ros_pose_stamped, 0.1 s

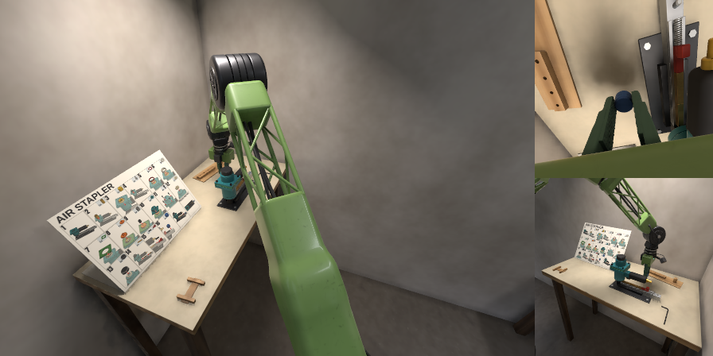R 982 -16 62, 0 0 -100, -69 -72 0, 26. Base. Head -23 35. Camera 21 160 707, 75 -32 -57, -39 -92 0
pose: {position: {x: 0.9819, y: -0.0159, z: 0.0619}, orientation: {x: 0.928, y: -0.372, z: 0.002, w: 0.001}}
gripper: {position: 0.0256}
base: {forward: 0.0000, left: 0.0000, turn_left: 0.000}
head: {pan: -0.403, tilt: 0.612}

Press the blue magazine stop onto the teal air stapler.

pose: {position: {x: 0.9841, y: -0.0595, z: 0.0982}, orientation: {x: 0.928, y: -0.372, z: 0.001, w: 0.001}}
gripper: {position: 0.0000}
base: {forward: 0.0001, left: 0.0000, turn_left: 0.000}
